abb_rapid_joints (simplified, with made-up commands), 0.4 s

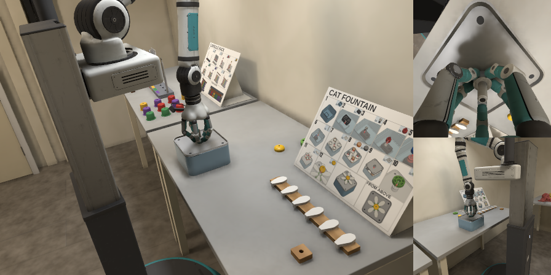R joints -18 56 135 0 -12 33, 321 86 105, 0 0 -100, 96 -27 0, 24, tips 0 -20 145, 19 -6 145, 12 17 146, -11 16 146, -19 -6 146. Torso joints 930. Base. Camera -122 -983 686, 36 82 -45, 87 -46 -14
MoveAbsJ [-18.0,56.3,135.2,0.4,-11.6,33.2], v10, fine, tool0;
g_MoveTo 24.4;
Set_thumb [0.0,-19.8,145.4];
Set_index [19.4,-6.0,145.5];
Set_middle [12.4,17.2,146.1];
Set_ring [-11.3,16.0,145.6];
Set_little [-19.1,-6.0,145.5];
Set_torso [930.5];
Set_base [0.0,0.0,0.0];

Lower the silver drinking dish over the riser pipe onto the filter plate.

MoveAbsJ [-18.2,57.1,134.6,0.5,-11.7,33.3], v10, fine, tool0;
g_MoveTo 10.2;
Set_thumb [0.0,-15.7,143.3];
Set_index [12.2,-3.9,142.3];
Set_middle [7.4,11.1,143.0];
Set_ring [-7.4,11.0,142.6];
Set_little [-13.2,-3.0,142.5];
Set_base [0.0,0.1,0.0];
